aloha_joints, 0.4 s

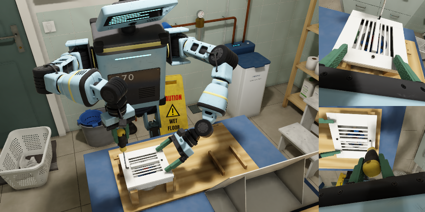R joints 117 23 -94 78 -77 95 36, 526 -124 286, -1 0 -100, 32 -95 0, 32. L joints 117 21 -144 83 -147 -34 58, 526 32 131, 6 -85 -53, -100 -7 0, 110. Torso joints 501. Base. Camera 1322 -148 988, -79 17 -59, 24 97 -3
[2.036, 0.363, -2.505, 1.456, -2.569, -0.598, 1.008, 1.00, 2.035, 0.405, -1.645, 1.356, -1.338, 1.655, 0.622, 0.30, 0.501, 0.000, 0.000, 0.000]

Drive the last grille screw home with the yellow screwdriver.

[2.031, 0.355, -2.513, 1.451, -2.572, -0.594, 1.012, 1.00, 2.075, 0.390, -1.709, 1.346, -1.287, 1.609, 1.564, 0.00, 0.501, 0.000, 0.000, 0.000]
